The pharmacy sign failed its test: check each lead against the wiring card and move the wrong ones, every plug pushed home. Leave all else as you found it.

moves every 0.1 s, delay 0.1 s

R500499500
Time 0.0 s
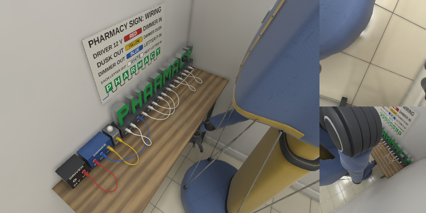C546 R563820439493600498403493524152t500408677i515590678m485590678e662666421

B498502499
B492506498
B483512496
B475518493
R501498498 B468523491
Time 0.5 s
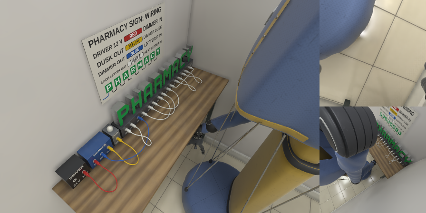C546 R568820433493600498403494525152t500408677i515590678m485590678e667666413

B462528490
B456532488
B451535486
B448538486
B446540485
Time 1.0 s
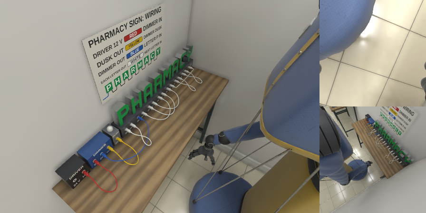C546 R585820407493600498405494530152t500408677i515590678m485590678e683666384

B446540485
B446540485
B449538486
B452535487
B457531488
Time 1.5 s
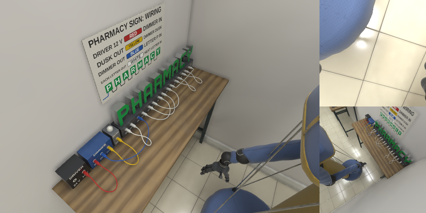C546 R604820377492600499406493535152t500408677i515590678m485590678e699666348

B463526490
B469522492
B477517494
B485511496
hold
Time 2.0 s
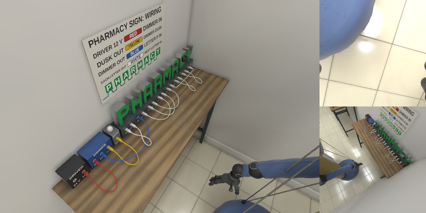C546 R613820361492600499407493537152t500408677i515590678m485590678e707666330

hold
hold
hold
hold
hold
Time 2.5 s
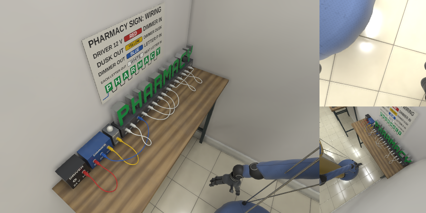C546 R613820361493600499407493537152t500408677i515590678m485590678e707666329

hold
hold
hold
hold
hold
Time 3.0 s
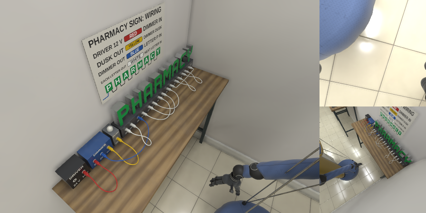C546 R613820361493600499407493537152t500408677i515590678m485590678e707666329

R500499500
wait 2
R500490500500502501500t500503500i500497500m500497500
R500481501499505503500t500512500i500489500m500489500
R501477501499506504500i500488500m500488500
R502476501499506504500t500510499i500489499m500489499
R502473502499506504500t500508499i500490499m500490499
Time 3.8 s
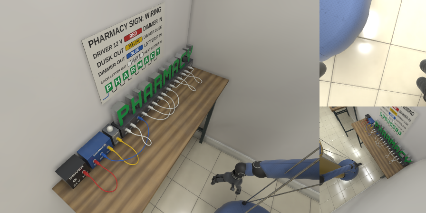C546 R613812362488599498411490544137t500419677i515579679m485579679e714663323

R502471503498507504500t500507500i500489500m500489500
R502470503498507504500t500506500i500488500m500488500
R501469504499507505500t500506500i500488500m500488500
R501467505499508505500t500507500i500488500m500488500
R501465506498509505500t500508500i500488500m500488500e514490485
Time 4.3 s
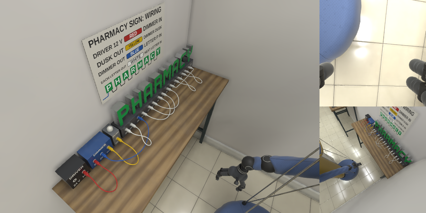C546 R613796364480598498418484555110t500430677i515562678m485562678e721658312

R500465506498509506500t500508500i500488500m500488500e518490493
R500464505498509506500t500509500i500488500m500488500
R500462506498509506500t500509500i500488500m500488500e513490486
R500459506497510506500t500510500i500488500m500488500e520490496
R500458508497510506500t500510500i500488500m500488500
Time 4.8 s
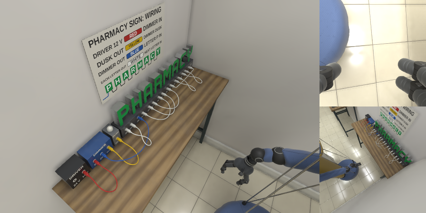C546 R613775367469595498431479569080t500442677i515545678m485545678e731652307

R500460509497510507500t500510500i500488500m500488500
R499459510498510507500t500512500i500488500m500488500e505490482
R500457511498511507500t500512500i500488500m500488500e516490497
R500456512497511507500t500512500i500489500m500489500e523491509
R500457514497511507500t500512500i500495500m500495500
